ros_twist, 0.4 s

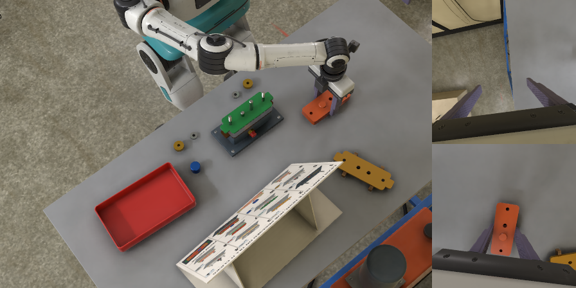R 537 36 933, 0 0 -100, 100 -5 0, 56. L 494 453 1059, 0 0 -100, 0 -100 0, 128. Base. Camera 1082 -727 2562, -36 24 -90, 65 76 -6

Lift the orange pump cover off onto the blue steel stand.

right_twist: {linear: {x: 0.000, y: 0.000, z: -0.002}, angular: {x: 0.00, y: 0.00, z: 0.00}}
right_gripper: {position: 0.074}
left_twist: {linear: {x: 0.000, y: 0.000, z: 0.000}, angular: {x: 0.00, y: 0.00, z: 0.00}}
left_gripper: {position: 0.128}
cmd_vel: {linear: {x: 0.000, y: 0.000}, angular: {z: 0.000}}
